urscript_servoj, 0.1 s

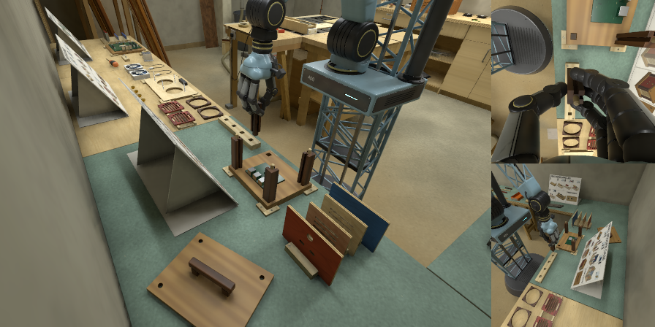R joints 0 11 4 137 -2 30 4, 489 27 165, 4 0 -100, 100 4 4, 20, tips 0 -21 175, 30 3 176, 0 23 179, -30 5 176. Torso joints 546. Base. Camera 949 692 554, -42 -67 -62, -85 52 2
servoj([-0.0016, 0.1909, 0.0690, 2.3856, -0.0381, 0.5306, 0.0642])
rq_move(221)
set_thumb([0.000, -0.021, 0.175])
set_index([0.030, 0.003, 0.176])
set_middle([0.000, 0.023, 0.179])
set_ring([-0.030, 0.005, 0.176])
set_torso([0.546])
set_base([0.000, 0.000, 0.0000])

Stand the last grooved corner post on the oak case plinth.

servoj([-0.0750, 0.1950, 0.0978, 2.3815, -0.0380, 0.5253, 0.1571])
rq_move(246)
set_thumb([0.000, -0.014, 0.173])
set_middle([0.000, 0.013, 0.176])
set_base([0.000, 0.000, 0.0001])
